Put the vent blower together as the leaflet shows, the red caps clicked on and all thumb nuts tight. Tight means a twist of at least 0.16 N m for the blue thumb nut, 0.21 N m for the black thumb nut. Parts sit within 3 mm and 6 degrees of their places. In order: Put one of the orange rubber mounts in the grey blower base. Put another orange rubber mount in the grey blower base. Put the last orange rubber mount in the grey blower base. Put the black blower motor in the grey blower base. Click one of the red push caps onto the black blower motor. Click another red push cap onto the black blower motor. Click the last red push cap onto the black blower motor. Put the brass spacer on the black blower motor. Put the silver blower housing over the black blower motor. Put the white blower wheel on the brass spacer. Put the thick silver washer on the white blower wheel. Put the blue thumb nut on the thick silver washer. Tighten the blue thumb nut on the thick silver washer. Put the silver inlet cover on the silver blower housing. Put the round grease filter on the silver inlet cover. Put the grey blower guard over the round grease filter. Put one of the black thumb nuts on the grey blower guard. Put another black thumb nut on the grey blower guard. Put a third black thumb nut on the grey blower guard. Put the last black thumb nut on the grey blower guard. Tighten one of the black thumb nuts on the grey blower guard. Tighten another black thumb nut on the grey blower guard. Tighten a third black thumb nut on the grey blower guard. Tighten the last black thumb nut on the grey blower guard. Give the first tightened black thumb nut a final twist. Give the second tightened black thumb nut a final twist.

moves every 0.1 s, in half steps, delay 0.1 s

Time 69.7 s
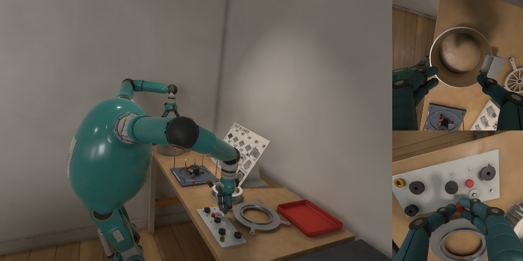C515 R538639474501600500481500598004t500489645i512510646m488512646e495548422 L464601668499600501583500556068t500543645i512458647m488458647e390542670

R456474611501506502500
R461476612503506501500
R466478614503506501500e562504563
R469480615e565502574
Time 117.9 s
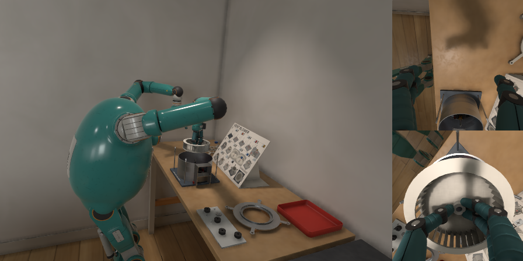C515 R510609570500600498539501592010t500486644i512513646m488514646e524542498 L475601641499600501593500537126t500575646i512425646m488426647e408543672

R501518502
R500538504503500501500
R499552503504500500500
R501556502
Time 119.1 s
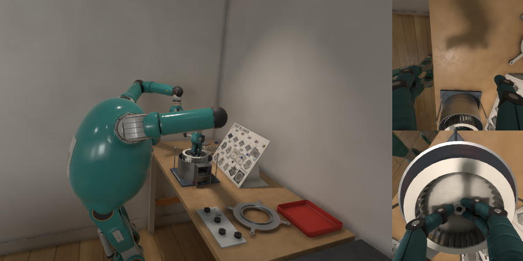C515 R510627571500600500539500592010t500486644i512513646m488514646e526553499 L475601641499600501593500537126t500575646i512425646m488426647e408543672

R500520500e500504504
R498520501
R498520501
R501518502
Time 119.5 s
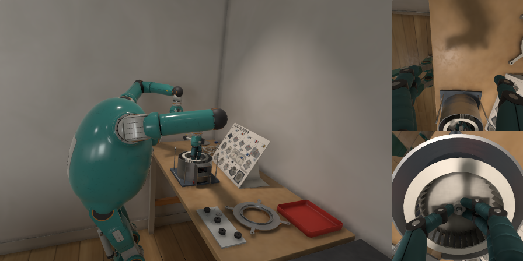C515 R510632571500600500539500592010t500486644i512513646m488514646e526554500 L475601641499600501593500537126t500575646i512425646m488426647e408543672

R501512502
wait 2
Rt500512495i500490496m500489496
Rt500499500i500499500m500499500
Rt500499500i500501500m500501500
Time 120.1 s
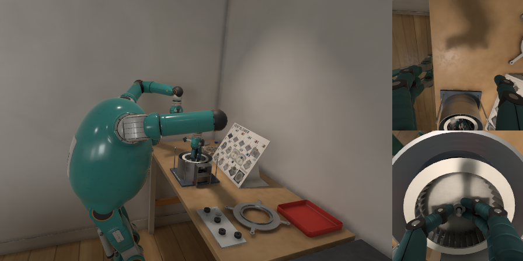C515 R510633571500600500539500592011t500485645i512513646m488514646e526555500 L475601641499600501593500537126t500575646i512425646m488426647e408543672

Rt500498500i500503500m500503500
Rt500498500i500504500m500504500
Rt500494500i500508500m500507500
Rt500492500
Rt500492500
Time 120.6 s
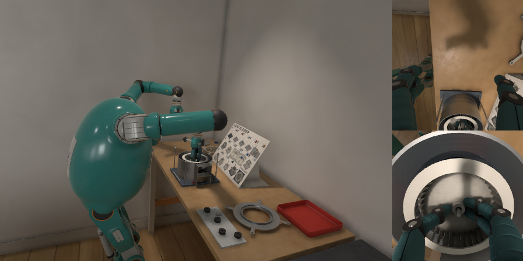C515 R510633571500600500539500592022t500480645i512519646m488520646e526555500 L475601641499600501593500537126t500575646i512425646m488426647e408543672

Rt500493500
Rt500495501
R499490498t500499501
R499468498t500503500i500498500m500497500
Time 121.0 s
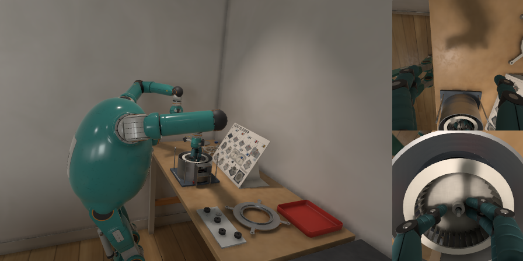C515 R510633571500600500539500592033t500473645i512522646m488522646e526555500 L475601641499600501593500537126t500575646i512425646m488426647e408543672

R503440496500502500500t500510497i500493498m500493498
R507420487500504500500t500516495i500489497m500489497
R515420468500508500500t500499501i500503501m500504501
R526438442500512500500i500507502e497458437
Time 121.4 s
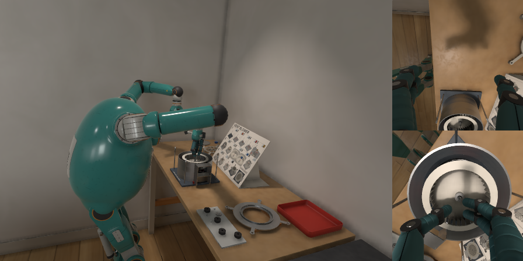C515 R511619569500600501541499591014t500484642i512515644m488515644e526549497 L475601641499600501593500537126t500575646i512425646m488426647e408543672

R537462418498516501500m500508502
R544482398498518501500
R543500388498520501500
R542514384498520501500
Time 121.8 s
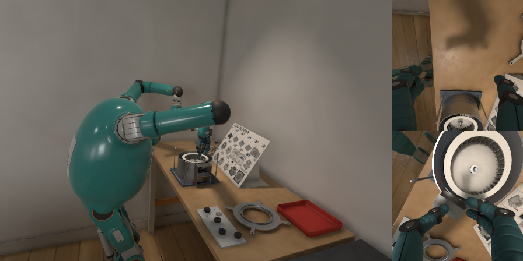C515 R521612546500600500554500584030t500476645i512523646m488523647e524543472 L475601641499600501593500537126t500575646i512425646m488426647e408543672

R539526383498520501500e473504390
R535534385497518499500
R532538387499518498500
R529542386500518500500
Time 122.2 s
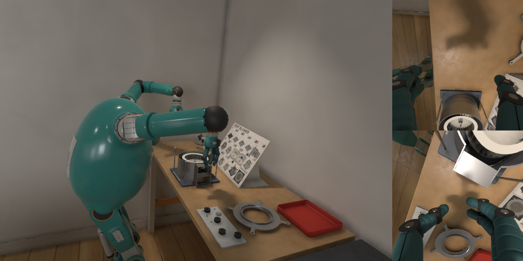C515 R528618524500600500564500577030t500476645i512523646m488523647e519545454 L475601641499600501593500537126t500575646i512425646m488426647e408543672

R525546388498518501500
R522550390498518501500
R518554392500518500500
R518558394499518498500
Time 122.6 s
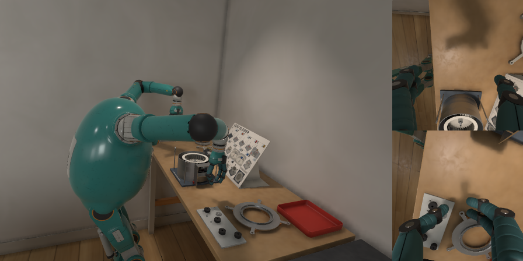C515 R533628499500600500574501567030t500476645i512523646m488523647e509548434 L475601641499600501593500537126t500575646i512425646m488426647e408543672

R512558406497518499500
R509552426498516501500
R507546447500512500500e483500484
R502538470
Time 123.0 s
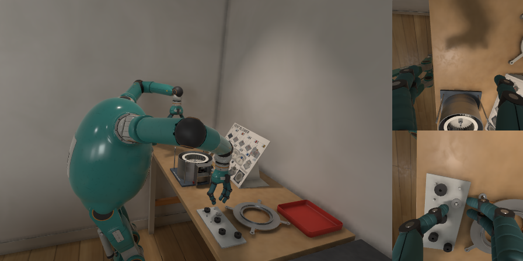C515 R535641480499600499582501557030t500476645i512523646m488523647e499550424 L475601641499600501593500537126t500575646i512425646m488426647e408543672

R502526486499502498500
R500512496
hold
hold
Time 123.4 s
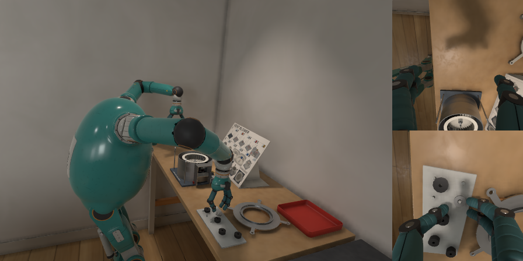C515 R535645477500600499583501556030t500476645i512523646m488523647e498550423 L475601641499600501593500537126t500575646i512425646m488426647e408543672

hold
R501512502
R504524503
R503528501
R500522500
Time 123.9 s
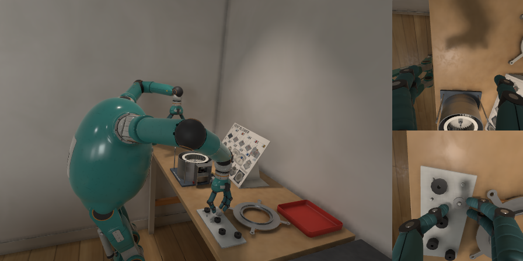C515 R535648477500600498583501556030t500476645i512523646m488523647e500552424 L475601641499600501593500537126t500575646i512425646m488426647e408543672

R500512500
R500504500
hold
Rt500504500i500496500m500496500
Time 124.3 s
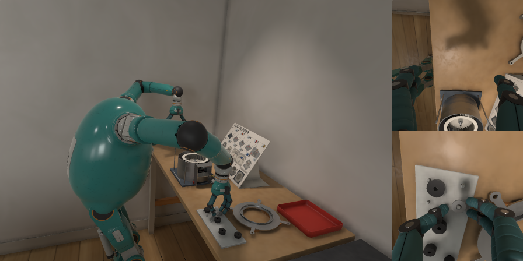C515 R535651477500600498583501556030t500476645i512523646m488523647e501553425 L475601641499600501593500537126t500575646i512425646m488426647e408543672

Rt500505500i500495500m500495500
Rm500495500
Rt500505500i500495500m500495500
Rt500505500i500495500m500495500
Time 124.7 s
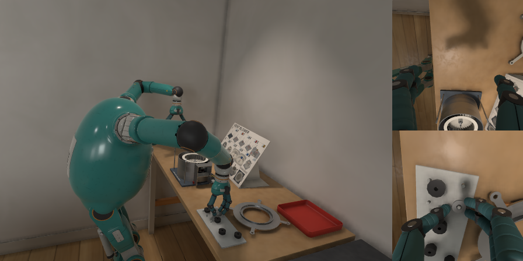C515 R535651477500600498583501556022t500479645i512519646m488519647e501553425 L475601641499600501593500537126t500575646i512425646m488426647e408543672

Rt500505500i500495500m500495500
Rt500505500i500495500m500495500
Rt500505500i500495500m500494500
Rt500500499i500495500m500494500
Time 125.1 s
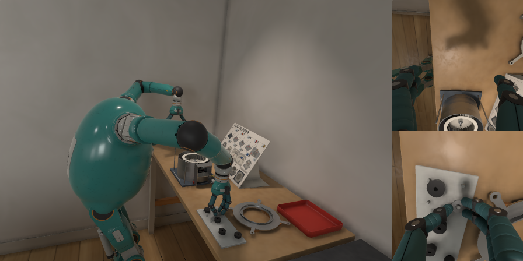C515 R535650477500600498583501556013t500484646i512514647m488514647e501553425 L475601641499600501593500537126t500575646i512425646m488426647e408543672

Rt500499500i500494500m500493500
Ri500494500m500493499
Ri500494499m500492499
Rt500504499i500497499m500495498
Rt500507497i500495497m500493497
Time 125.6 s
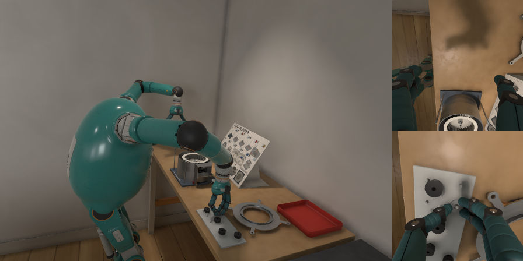C515 R536650478501600499583500556010t500483646i512509647m488510648e501553425 L475601641499600501593500537126t500575646i512425646m488426647e408543672

Rt500511496i500493496m500491496
hold
Ri500493497
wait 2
R497484499
R497462504
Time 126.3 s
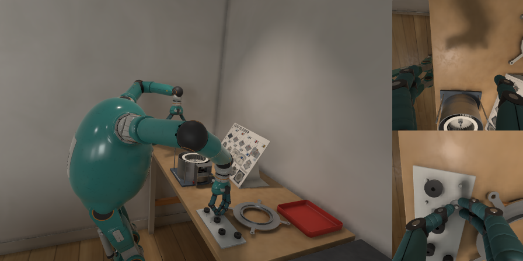C515 R536650478500600499583500556006t500486645i512509647m488510647e501553425 L475601641499600501593500537126t500575646i512425646m488426647e408543672

R497440524500492500500
R493430547500484500500
R490428573500478500500
R488434590499476503500
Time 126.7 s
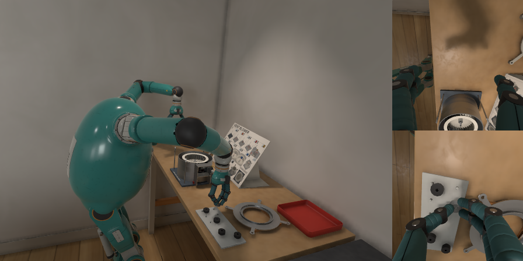C515 R535637485501600499578500562006t500485645i512508647m488509647e501549426 L475601641499600501593500537126t500575646i512425646m488426647e408543672

R485440598499476503500e549486556
R483448603500474500500e552484566
R481454607500474500500
R477458609501474502500
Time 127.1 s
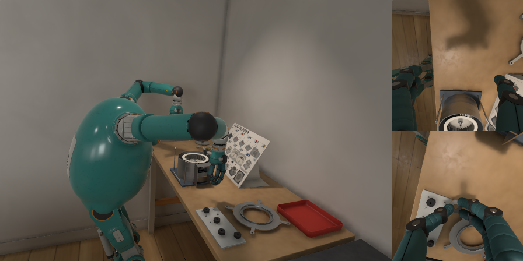C515 R531624507500600498564501576006t500485645i512508647m488509647e513546441 L475601641499600501593500537126t500575646i512425646m488426647e409543672

R478460610501474502500
R475466609500474500500
R474472610500474500500e535486603
R470476612501474502500
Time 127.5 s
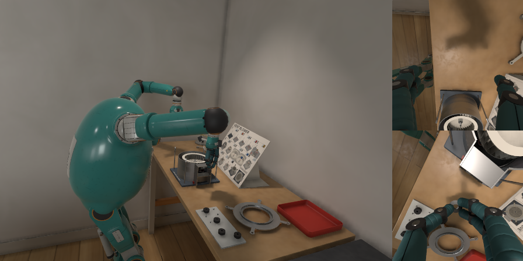C515 R526616531500600498548501588006t500485645i512508647m488509647e522544462 L475601641499600501593500537126t500575646i512425646m488426647e408543672

R470482612502474499500
R467488611502472499500
R466496610503472501500
R467508602501474502500e499506602
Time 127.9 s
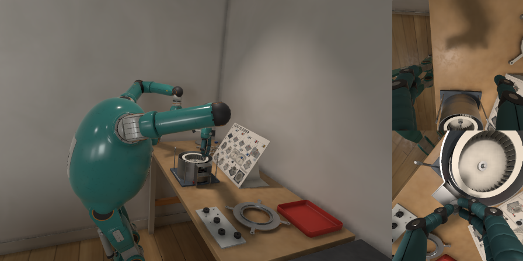C515 R519612556500600499529501596006t500485645i512508647m488509647e526545486 L475601641499600501593500537126t500575646i512425646m488426647e408543672

R473524579500476500500
R480534557502480499500
R490540532502488499500
R496534513
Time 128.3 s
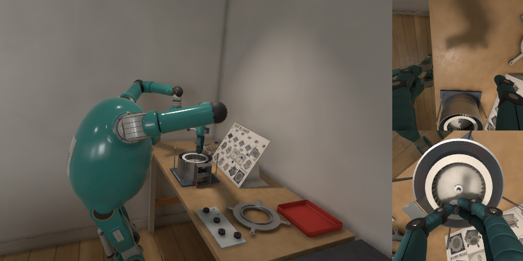C515 R514618572499600498513502599006t500485645i512508647m488509647e525549500 L475601641499600501593500537126t500575646i512425646m488426647e408543672

R499518503
hold
R500500500
hold
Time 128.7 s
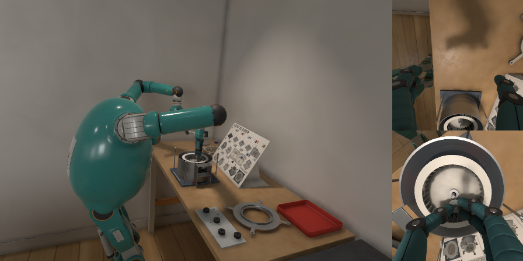C515 R514621573500600499512501599006t500485645i512508647m488509647e525550501 L475601641499600501593500537126t500575646i512425646m488426647e408543672

R499502498
R490506498
R483510498498500501500
R483514498
R487516497498500501500
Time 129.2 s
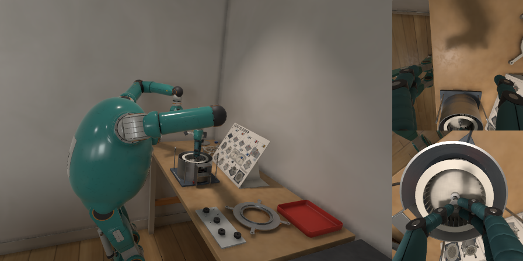C515 R512623573500600498512502599006t500485645i512508647m488509647e525551501 L475601641499600501593500537126t500575646i512425646m488426647e408543672

R495516498
R500514500
R500520500
R500524500
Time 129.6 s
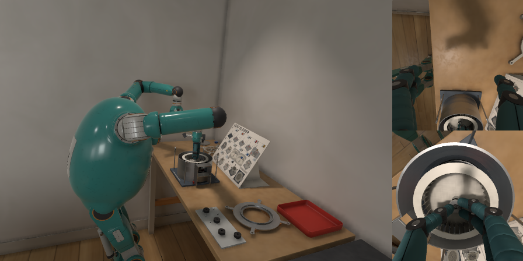C515 R510626572500600498512502599006t500485645i512508646m488509647e525552502 L475601641499600501593500537126t500575646i512425646m488426647e408543672

R500516500
hold
hold
Rt500508497 L487506514500478500500t500496500i500505500m500505500
